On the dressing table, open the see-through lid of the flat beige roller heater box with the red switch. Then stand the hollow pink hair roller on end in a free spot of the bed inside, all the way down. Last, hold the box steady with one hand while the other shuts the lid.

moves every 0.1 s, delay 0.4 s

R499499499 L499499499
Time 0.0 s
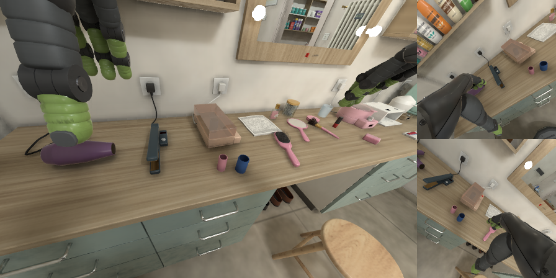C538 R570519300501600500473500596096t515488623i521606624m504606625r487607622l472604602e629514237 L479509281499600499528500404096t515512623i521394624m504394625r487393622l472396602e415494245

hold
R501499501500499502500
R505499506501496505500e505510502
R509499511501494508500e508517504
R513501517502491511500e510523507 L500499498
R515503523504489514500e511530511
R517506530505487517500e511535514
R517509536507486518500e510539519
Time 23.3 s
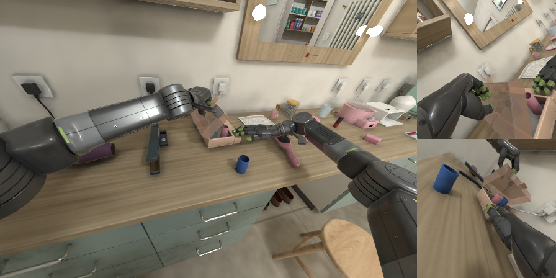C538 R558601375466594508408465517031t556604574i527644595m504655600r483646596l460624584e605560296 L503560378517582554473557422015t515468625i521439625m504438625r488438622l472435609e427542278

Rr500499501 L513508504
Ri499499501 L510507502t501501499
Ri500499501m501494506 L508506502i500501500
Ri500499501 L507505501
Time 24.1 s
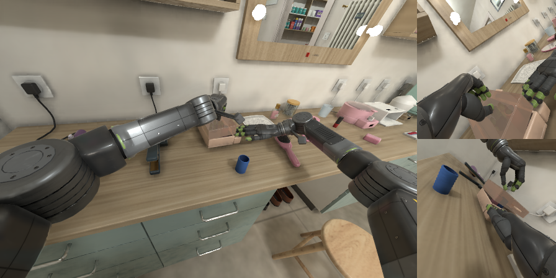C538 R558600375465593508408465517029t556604574i526643598m504654602r483645597l460624584e605560296 L518567383517582554473557422016t515468624i521438626m504438625r488438622l472435609e445546281

Ri500500499 L502502500
Ri500500498 L501502499
Ri500500498 L501502499t499502501
Ri501501497m502495506 L502503499t499503501
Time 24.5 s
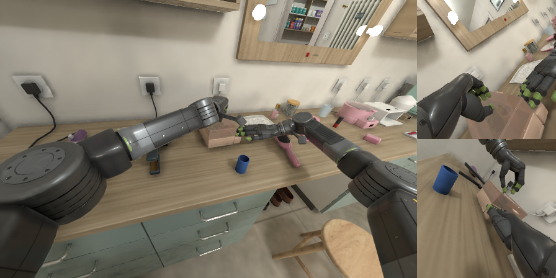C538 R558600375465593508408464517029t556604574i526643598m504653602r483645598l460624584e605560296 L520569384517582555473557422015t515468624i521438626m504438625r488438622l472435609e447547281

Ri501502496 L502503500t499504501
Ri501503495m502495505 Lt500505501
Ri501503494 Lt501506501
Ri501504493 Lt501507502
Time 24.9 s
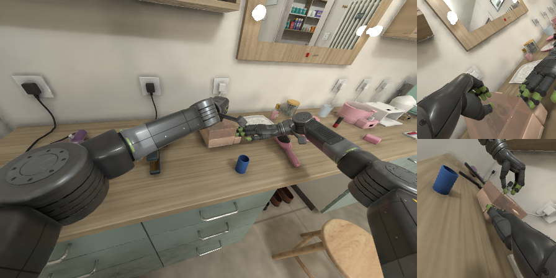C538 R558600375465593508408464517029t556604574i526643598m504653602r483645598l460624584e605560296 L520569384517582555473557422012t515465624i521438626m504438625r488438622l472435609e448548282

Ri501503493 Lt501508502
R500500498i500503495m502495506 L500501499t501509502
R502495498i500499500m502494507 L499493497
R504487498i499497505 L498484495t502511502i500498500m500498500r500498500l500499500
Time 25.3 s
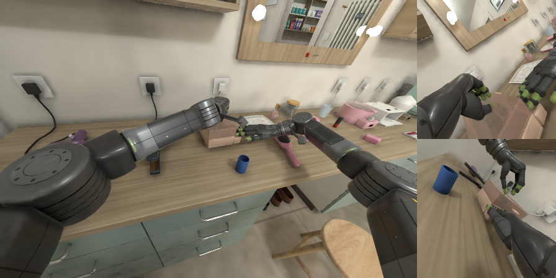C538 R558600375465594508408465517030t556604574i527644596m504654601r483645597l460624584e605560296 L521569384517582555473557422012t514465623i521438626m504438625r488438622l472435609e449548282

R507476496 L496471489t501510501e492483498
R509467494m500497503 L494462481t500502500i500497500m500498500r500498500l501498500e485477497
R514462489i500499501m499503496 L490462472t499501499i500495500m500495500r500495500l501495500
R519462485m498505495 L488469466t499497499i500497500m500498500r500497500l500497500
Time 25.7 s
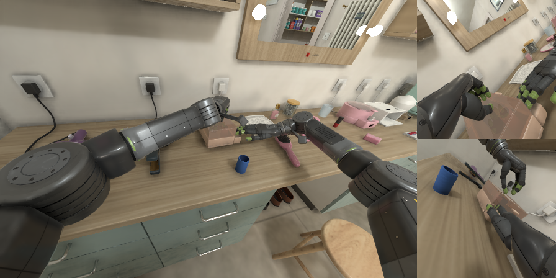C538 R558599375466594507408465517031t556604574i527646592m505653603r483645598l460624584e605559296 L521568383517582554473557422017t515470625i521438626m504438625r488438622l472435609e449547281

R524463481m499505495 L487475463t500503499i500493500m500493500r500493500l500493500
R526465479 L487477462t500500499i500498500m500498500r500498500l500498500
R523469480 L487478463t500506500i500493500m500493500r500494500l500493500e474485491
R519474483 L487478465t500502500i500498500m500498500r500498500l500498500
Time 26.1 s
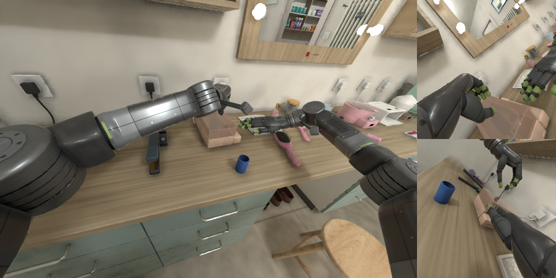C538 R563587372467594507407466517028t556604574i527643597m506650606r483645598l460624584e608555294 L518555376517582555473557423026t515475625i521434625m504434625r488433622l473431609e442540280

R513481488 L490483472t500507501i500493500m500493500r500493500l500493500
R509488492 L493489481t500507500i500493500m500493500r500493500l500493500
R504494496 L497495490t500507500
L498497496
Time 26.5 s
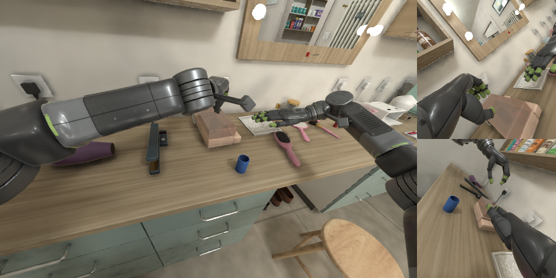C538 R573575365467594507407466517030t556604574i527643597m505654602r483645598l460624584e615551288 L513546362517582555473558423034t515477624i521428626m504428626r488428622l472426609e430535277

hold
hold
hold
hold
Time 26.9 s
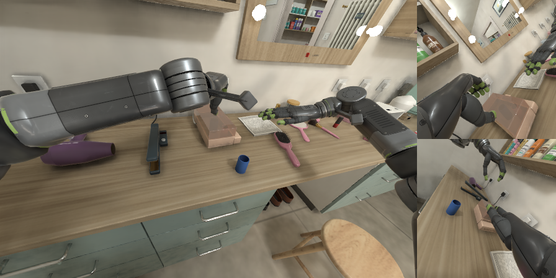C538 R576571363467594507407466517030t556604574i527643597m505654602r483645598l460624584e617550286 L511543356517582555473557422049t515485624i521421626m504421626r488421622l472418609e425531275

hold
hold
hold
hold
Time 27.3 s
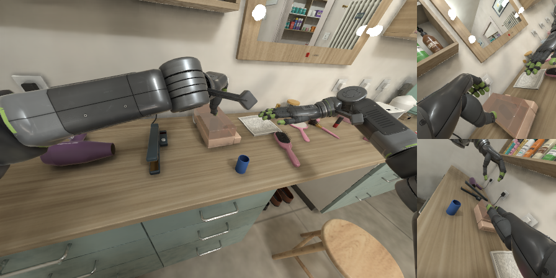C538 R576571363467594507407466517030t556604574i527643597m505654602r483645598l460624584e617550286 L511543356517582555473557422050t515486624i521421626m504421626r488421622l472418609e425531275

hold
hold
hold
hold
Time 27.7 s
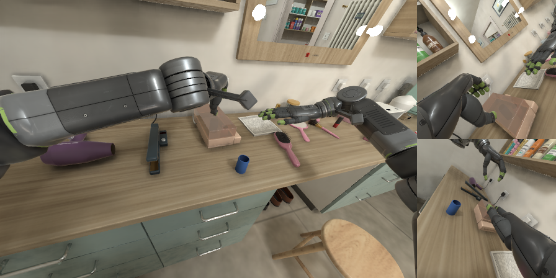C538 R576571363467594507407466517030t556604574i527643597m505654602r483645598l460624584e617550286 L511543356517582555473557422050t515486624i521421626m504421626r488421622l472418609e424531275

done
